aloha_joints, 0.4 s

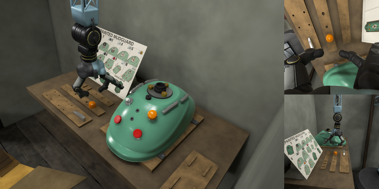R joints -12 65 3 114 12 -4 18, 581 142 105, 7 4 -100, 96 -29 5, 44, tips 0 -35 158, 30 123 159, 0 32 160, -30 125 157. Torso joints 792. Base. Camera 148 -490 626, 64 52 -57, 66 -74 7
[-0.208, 1.141, 0.048, 1.995, 0.204, -0.071, 0.315, 0.29, 0.000, -0.035, 0.158, 0.030, 0.123, 0.159, 0.000, 0.032, 0.160, -0.030, 0.125, 0.157, 0.792, 0.000, 0.000, 0.000]

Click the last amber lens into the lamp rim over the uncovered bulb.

[-0.322, 1.240, -0.011, 1.861, 0.271, 0.037, 0.389, 0.28, 0.000, -0.034, 0.158, 0.030, 0.126, 0.156, 0.000, 0.032, 0.160, -0.030, 0.125, 0.156, 0.792, 0.000, 0.000, 0.000]
